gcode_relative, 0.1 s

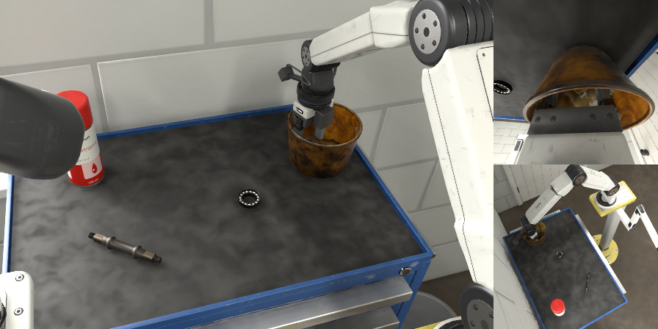R 623 19 41, 0 0 -100, 36 -93 0, 50. Camera -85 383 679, 70 -24 -67, -29 -96 3

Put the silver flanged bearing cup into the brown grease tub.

G91 G1 X0.4 Y0.1 Z10.7 A0.0 B0.0 C0.0 S57.0
